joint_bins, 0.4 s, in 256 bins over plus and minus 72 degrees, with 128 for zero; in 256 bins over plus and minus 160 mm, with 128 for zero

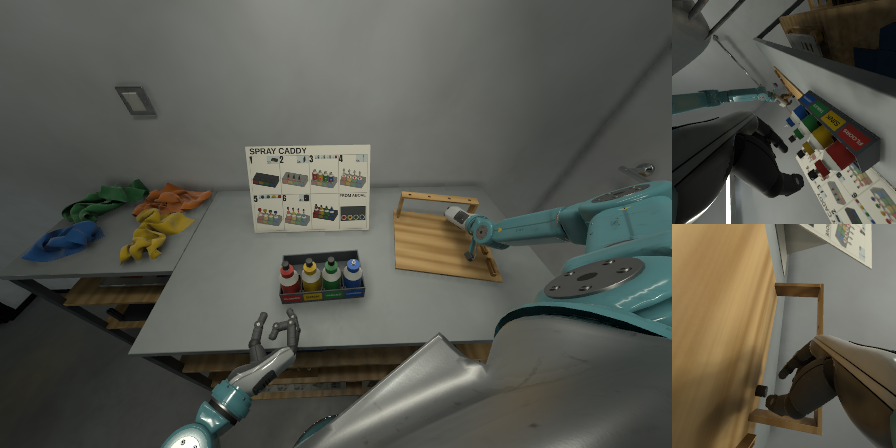R joints 28 81 -78 70 -53 -31 109, 385 -731 52, 24 -74 -63, 97 17 17, 17, tips 15 24 124, 15 69 126, 6 44 74. L joints 34 36 -89 118 -64 -24 10, 352 -47 142, 91 -40 -9, 40 92 0, 23, tips 15 -20 124, 15 -74 125, 6 -44 74. Torso joints 377. Base. Head -32 45. Camera 115 -44 616, 60 -38 -70, -54 -84 0

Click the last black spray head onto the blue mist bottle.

137 114 120 100 106 136 152 45 128 128 128 128 128 128 128 128 128 128 128 128 128 128 128 128 62 128 128 128 128 128 128 128 128 128 127 128 128 128 128 128
